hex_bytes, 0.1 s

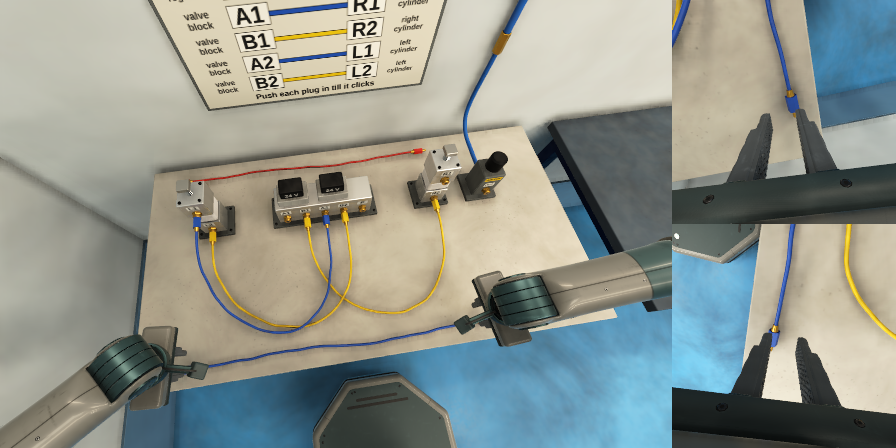R 328 727 86, 19 98 5, -23 0 97, 31. L -356 724 -21, -20 98 -1, 7 0 -100, 31. Base. Camera 797, -1 92 40, 100 1 0

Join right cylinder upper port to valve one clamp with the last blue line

7D87E780E80E7FF82EC1F7FC82181380A7F77CFC1F800800800
